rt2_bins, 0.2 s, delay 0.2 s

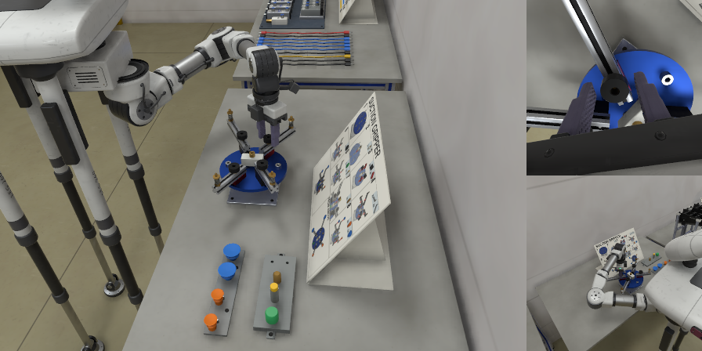R 618 -62 136, 0 0 -100, 66 -75 0, 45. Base. Camera 661 -1060 820, -5 77 -63, 100 2 -5

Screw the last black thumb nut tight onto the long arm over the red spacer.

0 128 128 128 127 129 177 150 128 128 128
